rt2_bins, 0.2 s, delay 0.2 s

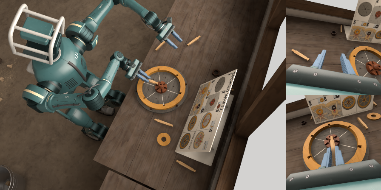R 467 155 884, 81 -2 -58, -2 -100 0, 12. L 555 404 938, 81 -13 -58, -16 -99 0, 46. Base. Camera 856 -411 2081, -28 35 -90, 91 41 -12

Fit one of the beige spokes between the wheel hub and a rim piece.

0 128 128 128 128 128 130 255 128 128 128 128 128 128 149 128 128 128
